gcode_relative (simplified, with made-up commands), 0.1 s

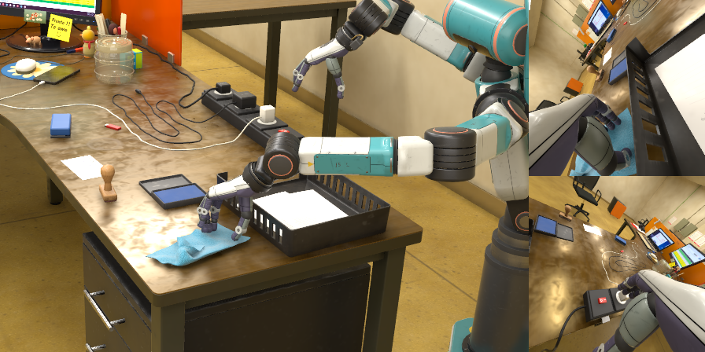R 546 79 171, 0 0 -100, 100 0 0, 93, tips 15 -10 122, 21 103 119, 4 105 123, -13 105 119, -28 101 98. L 622 584 17, 9 18 -98, -96 28 -4, 42, tips 15 -19 122, 21 -76 123, 4 -76 123, -12 -76 120, -28 -78 107. Camera 167 2120 858, 22 -89 -41, -96 -26 5

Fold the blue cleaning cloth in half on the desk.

T2 G91 G1 X0.4 Y1.8 Z0.0 A0.4 B-0.2 C3.7 S42.1
T2 M100 (thumb) 0.3 -0.4 0.9
